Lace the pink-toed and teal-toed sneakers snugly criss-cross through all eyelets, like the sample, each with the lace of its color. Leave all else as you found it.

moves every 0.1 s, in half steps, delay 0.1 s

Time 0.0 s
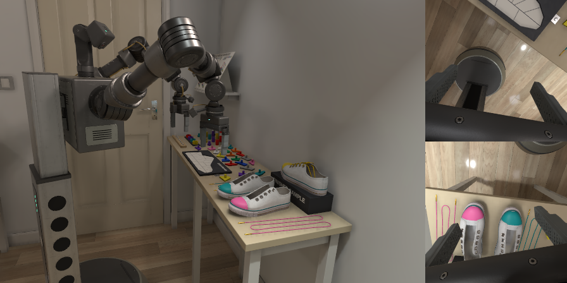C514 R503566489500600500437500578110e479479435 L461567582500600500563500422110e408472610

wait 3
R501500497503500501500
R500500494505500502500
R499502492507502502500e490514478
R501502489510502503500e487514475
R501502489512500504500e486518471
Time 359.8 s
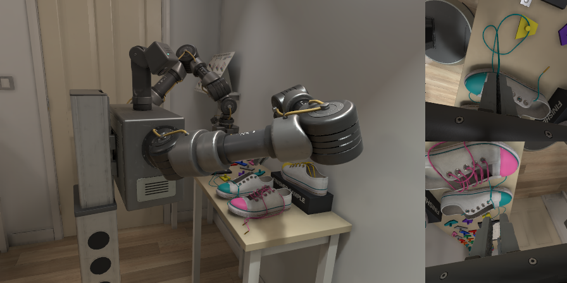C514 R543572475472581552412500453012e557522375 L517588537496600503590502543003e476483568

L531572481537496517500e597584399
L523552486523500511500e567574441
L511532490512500504500e539550472
L504514494e518526490
L501504497502500499500e506510498
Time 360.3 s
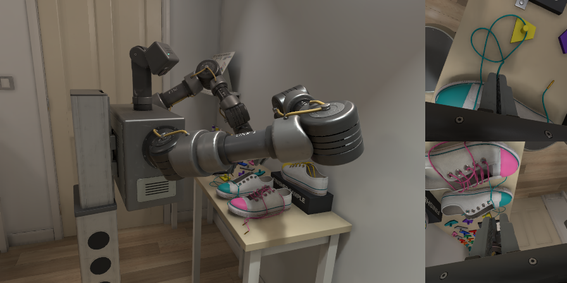C514 R543572475472581552412500453012e557522375 L524604533483594530588501547003e498500545

hold
hold
hold
L502502495500500500509
L503504490e508514499
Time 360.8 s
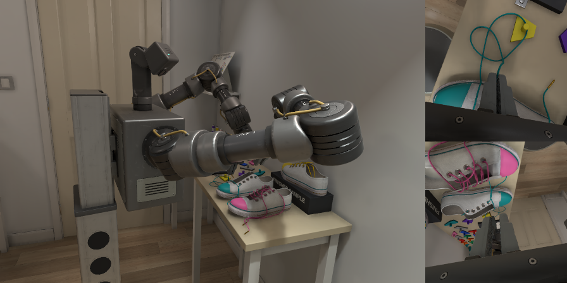C514 R543572475472581552412500453012e557522375 L524605533483594531588500547003e499501545

L506504487e513520500
L507504489e511518502
L505504490e509514495
L504506488
L504506488
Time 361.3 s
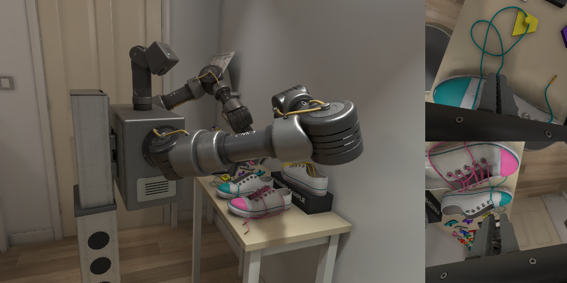C514 R543572475472581552412500453012e557522375 L526606530483593531588500547003e501504545

L505506490497500499500
L502506495488500489500
L501506497478500478500
L500504500470502468500
R498500505 L501504497468502467500
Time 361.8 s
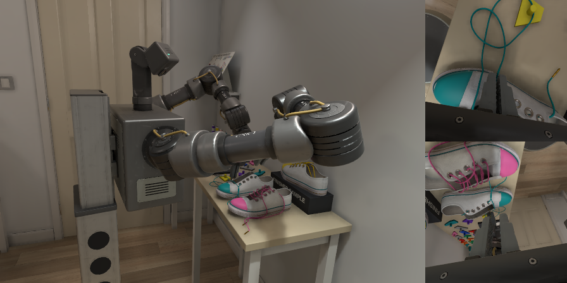C514 R543572474472581552412500453012e557522375 L527608528492597523588496547003e500505550

R498506511499500496500 L501504497468504469509
R493516523498500494500 L502504495466504469500
R487534549496500489500 L502502495468506469500
R479550575495500485500 L501502497468506469500
R474560591494502481500e537482622 L502502499469506470500
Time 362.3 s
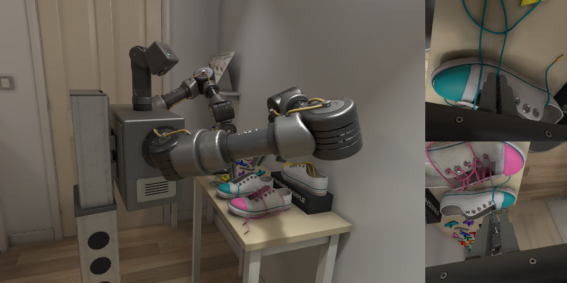C514 R541576481476583551412504453012e559521380 L527608527520598496587484547004e492506575

R473564596494502481500e531484641 L502504499466508474500
R474564598493502479500e526486650 L501504497464508476500
R475564595494502481500e514494654 L501504497463508479500
R476560591494502481500 L501504497463508479500
R477556582494502483500 L503502497466508480500e440578579
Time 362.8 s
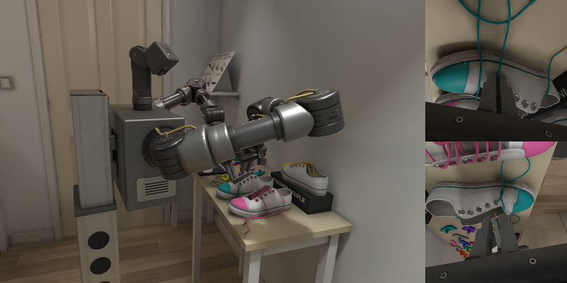C514 R535592504490588546413515453012e566518414 L528609527538586467586480547004e481519598

R481542563495502487500 L501502497477506487500
R488526540497500491500
R497512516
R499504504501500497500
hold
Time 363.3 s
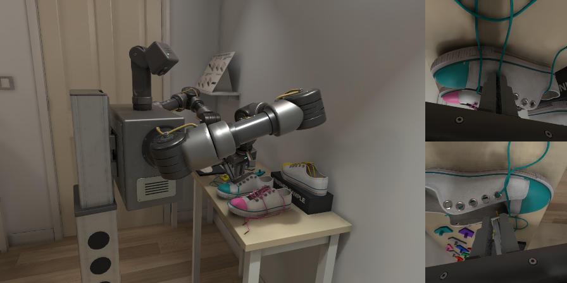C514 R532599515498590543414521453012e565519437 L528609527543578454586480547004e472530610

hold
hold
R500518506
R501536515501498502500
R501546521
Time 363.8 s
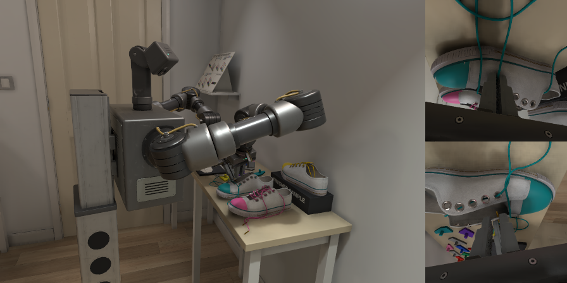C514 R531601516499590543414521453012e565519437 L528609526543578455586480547004e472530609

R501542521
R499532515
R499522509
R499512504
hold
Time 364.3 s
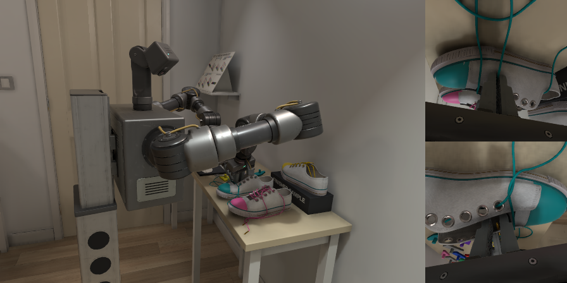C514 R531609520497590543414520453012e566527442 L528609526543578455586480547004e472530609

hold
R500500500
R500500500500500500488
hold
hold
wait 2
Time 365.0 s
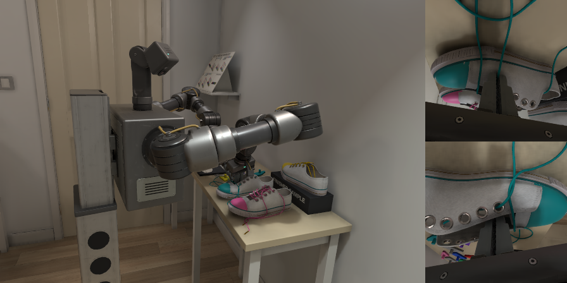C514 R531610520497590543414520453002e566528442 L528609526543578455586480547004e472530609

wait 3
R500500500500500500509 L500500500500500500510
L500500500500500500509
hold
hold
L498496501
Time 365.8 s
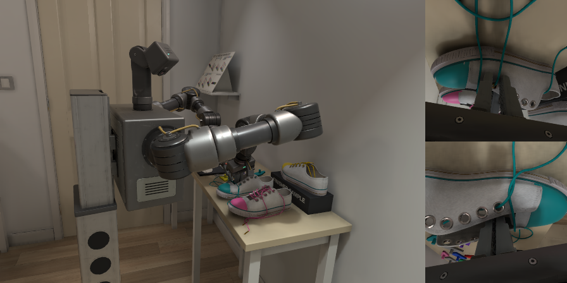C514 R531610520497590543414520453003e566528442 L528609526543578455586480547013e472530609

L495490504
R499502498494504500500 L491476516
R501510497484512501500 L489458529
R501514496467518503500 L490440544
R499512492454522503509 L493426555
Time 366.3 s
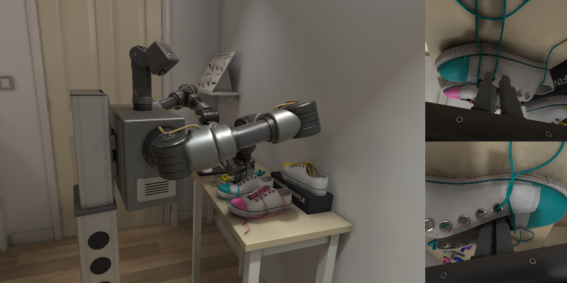C514 R532611520498593537412517455003e566527445 L526604530543578455586480547013e468527611

R499506485448522501500e450458589 L499430553
R501504478449520500500 L502446542
R504500480460514501500 L501468523
hold
L503498501
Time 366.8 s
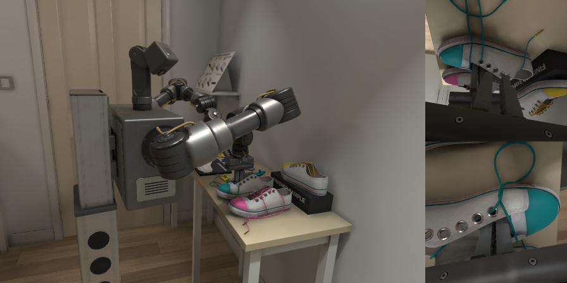C514 R532612516500600501406500466003e556520463 L526591540543578454586480547013e456520616

R499500498500500500500
hold
R498500501500500500490 L498500501
L498496505494490508500e495490498
R502500499497500499500 L495490510489478517500
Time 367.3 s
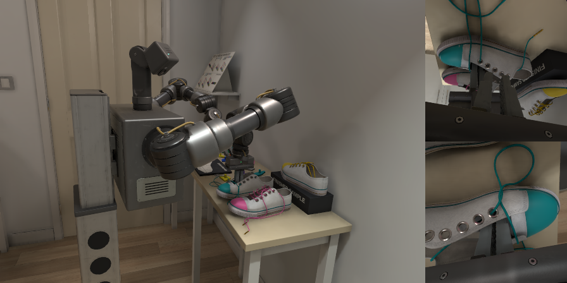C514 R532612516500600500406500466003e555520464 L526591540543578454586480547013e455519616

R508496497485500494500 L492480520476458529500
R514490497471500491500e447470560 L486472528467442541500
R522486501459502486500e419458585 L484468535462432549500
R529480505459504484500e406460589 L483466537460428551500
R536480507471506489500e423472566 L484468535463426553500
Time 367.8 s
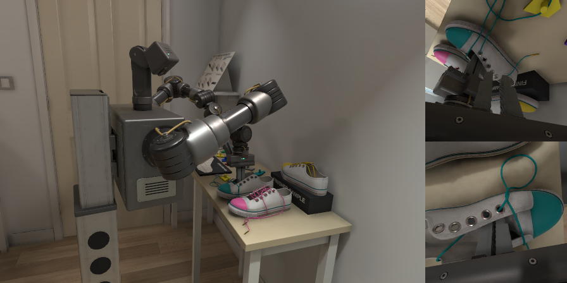C514 R535611516506598480406499467002e546515474 L523585546538579453559518578013e450517617

R541482509485510494500e455486534 L484468535463426553500
R544490510497514497500e482500517 L486468532466428554500
R544496512499514498500 L486468532467428553500
R544500512500506500500 L486468532467428553500
R546504512503496501500 L484468535469428553500
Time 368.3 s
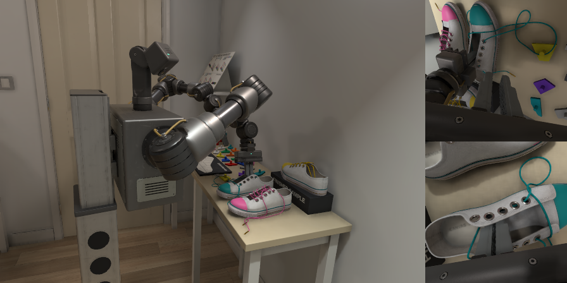C514 R545608519507595470403500476002e536513483 L520577554532581451490555583013e442515619

R547504514507488502500 L484470535470428555500e479490501
R548500517511484502500 L486468532473428556500
R544494519520472504500 L486468532473426556500
R538492519529456505500 L484468533474426555500
R531490517535440505500 L484468535475424557500
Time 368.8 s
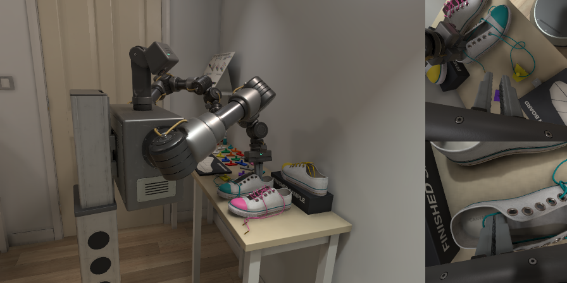C514 R556608522509598480408500462002e538514481 L516570563526582448424550542013e436514620

R523488513535428503500 L484468535476424559500
R516490509520414497500 L486468534476426559500e492488496
R509492508506406492500 L486470532478430554500
R503494508494400487500 L488476525485446543500
R503494508489400487500e492488501 L489484518491464529500
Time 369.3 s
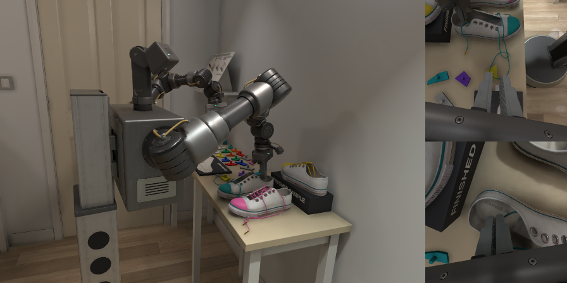C514 R560606525513599504452510413002e546507467 L512562571520582446403510480013e434512619

R504496507487398486500e493494504 L496492508494482515500
R508498504486400484500e500500500
R506496504484400484500e497496503
R503494508482400483500e497498503
R500492513480398486500e492498509
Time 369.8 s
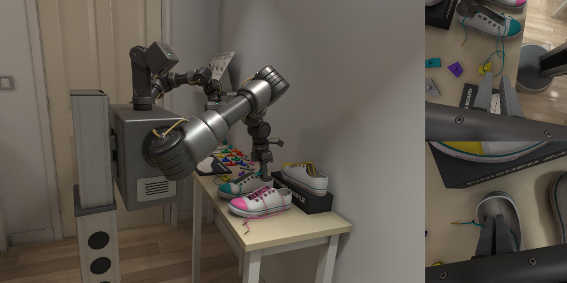C514 R561605527521598507534500406002e545505468 L511561573518582446405500468013e434511619

R499492515478398486500e491498510
R499492517477398487500e489498512
R498492518475400488500e490500514
R493492523475404489500e487502517
R488494532478410493500e490510520
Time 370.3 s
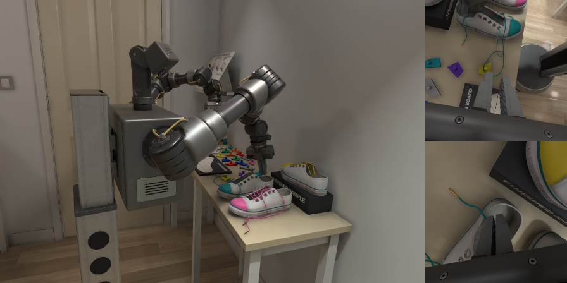C514 R561603531525596508591479464002e543505470 L511561573518582446405500468013e434511619

R477500550482424498500e488522532
R466508567491442505500e490538539
R450530570505458515500e507548527
R440548567518470523500e528556503
R438546566527472531500
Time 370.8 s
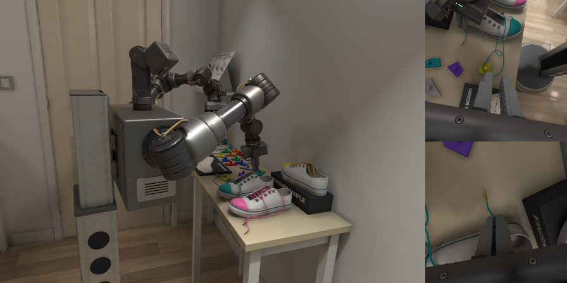C514 R553606544516598514597481516002e541511477 L511561573518582446405500468013e434511619

R440530571531468534500
R440518578532464533500
R444514576533464529500
R461520547524472519500
R486526509510482509500
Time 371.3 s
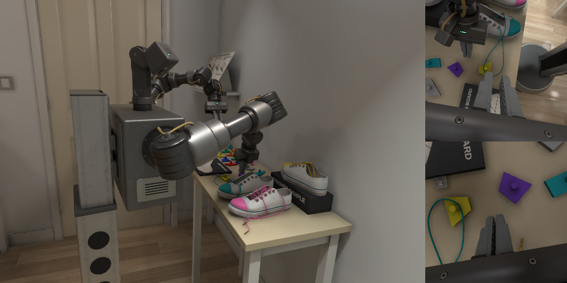C514 R539613562485592537592499540002e548525476 L511561573518582446405500468013e434511619

R507534477496492499500
R517536463488496496500
R513534470487500494500
R507528483490500495510
R502516495
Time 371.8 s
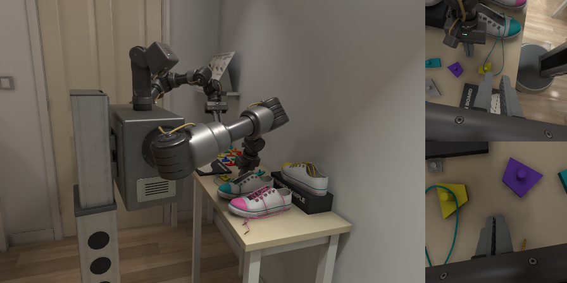C514 R540621557484593532589500545002e550530476 L511561573518582446405500468013e434511619

hold
hold
R499498498
R500486500
R499470498500502500500
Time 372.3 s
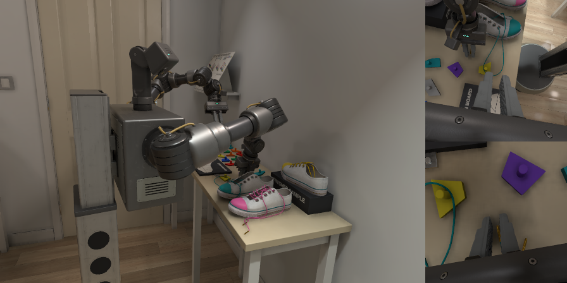C514 R540622556484594531589500546012e549530477 L511561573518582446405500468013e434511619

R501438491500510500500
R502412480498522501500 L501502497503500501500
R505390465497538499500 L513512489506504500500
R507382451498552501500e503412442 L531526479513508500500
R508382442497564503500 L561552462525516500500
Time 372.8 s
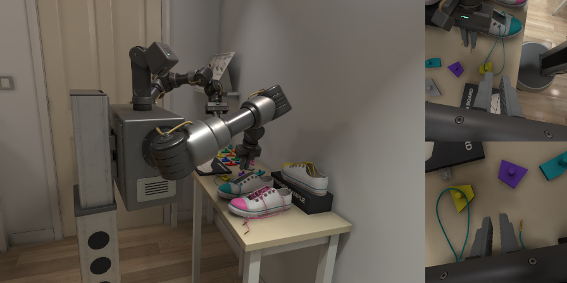C514 R541603552490594532596500529012e550520471 L513562572517583447405501470013e435511619

R508392436496570508500 L586572448537522502500
R505412427490580514500 L600586439541526503500
R504432418484588520500 L603588437542526505500e657478396
R501446415479596524500 L604590439540528505500e660488374
R498454414477600525500 L600590441541528507500
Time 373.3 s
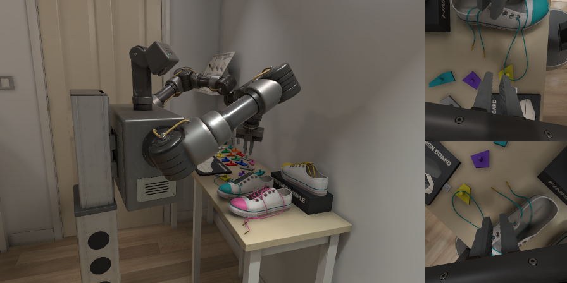C514 R542581535501596527593509465012e550503456 L534580559507596471401504489013e465506604

R499454410476604523500 L587594445536522507500
R500456407475606521500e483454463 L569598453530512507500
R499454410475606515500e469438460 L547602465522500503500
R498456412477604512500e473444457 L528602476517492501500
R501468415488598515500e493464430 L514584485512490498500
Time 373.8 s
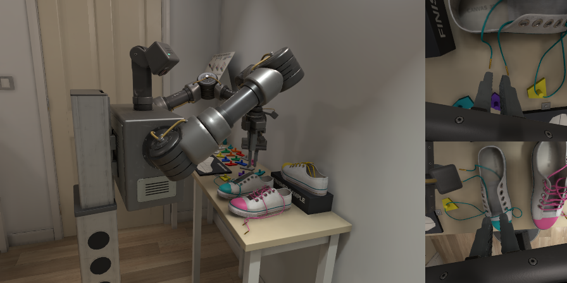C514 R542570514501600509532508406012e548493447 L551604548499600495400499502013e495512575

R505484416503594520500e521492396 L509558490508492497500
R511502416518588528500e552530360 L508528493
R514512417527582535500e569572337
R515516419531580540500e565596324 L502500499502500499500
R513516421530578545500e541604323
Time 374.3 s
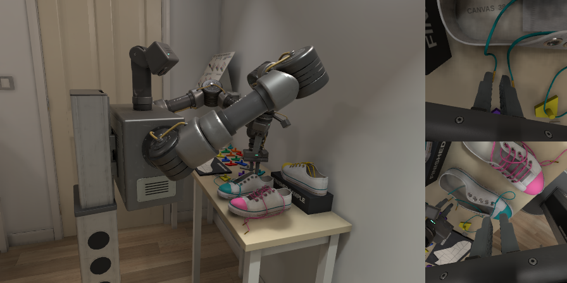C514 R544568494488597522457515411012e554495420 L553614546500600500400500497013e501520571

R512516424525574549500
R511516427521568550500 L498498501
R510512444517552543500
R508508461510534530500
R502504482505516515500
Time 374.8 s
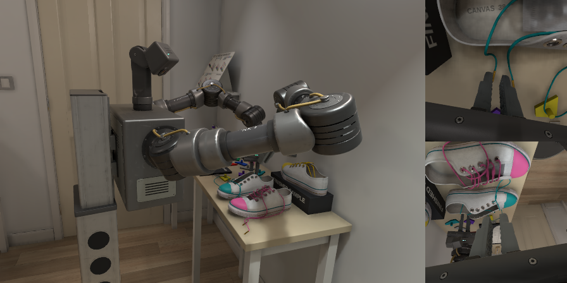C514 R547572477474583550414503450012e559518381 L553614546500600501400500497013e501520570

hold
hold
hold
hold
L484492503500498500500
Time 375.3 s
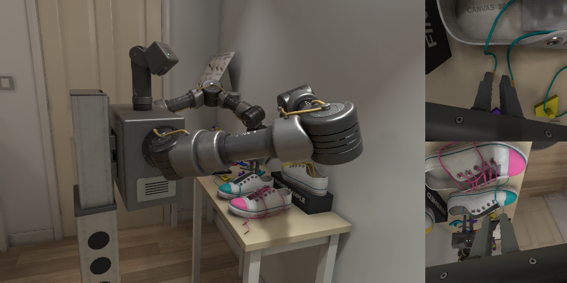C514 R547572476473581552411500454012e558522376 L553614546500600500400500497013e501520570

L465480508500494500500
L436462516500486500500
L413454519498482501500
L399456520498480501500
L397472514498480501500e440468565
